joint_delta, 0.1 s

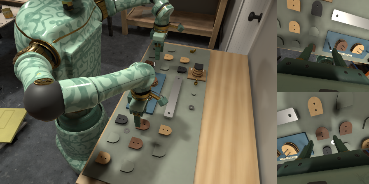R joints 128 44 -119 115 -103 86 -140, 468 -201 69, 0 0 -100, 0 -100 0, 66. L joints 110 40 -86 115 139 -117 115, 451 149 131, 0 -1 -100, 0 -100 1, 64. Torso joints 239. Base. Camera 613 -673 686, -22 68 -70, 95 31 0

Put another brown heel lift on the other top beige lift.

R496499499499499498502500 L466583511507483482432500 T502 B500500500
